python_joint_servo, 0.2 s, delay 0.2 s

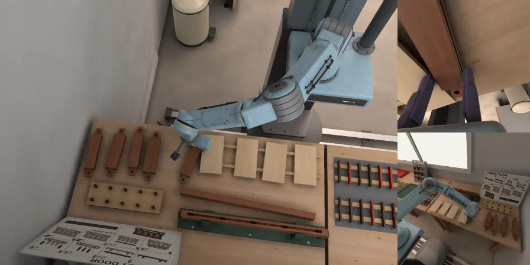R joints 22 70 -52 84 43 68 84, 439 -456 29, 0 1 -100, -23 -97 -1, 42. Torso joints 592. Base. Camera 942 -327 1287, -40 -8 -91, -14 99 -2
arm.servo_j([0.387, 1.222, -0.907, 1.465, 0.748, 1.189, 1.462])
arm.gripper.move(0.042)
torso.move(0.592)
base.move(0.000, 0.000, 0.000)

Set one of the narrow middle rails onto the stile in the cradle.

arm.servo_j([0.386, 1.242, -0.895, 1.469, 0.781, 1.160, 1.462])
arm.gripper.move(0.001)
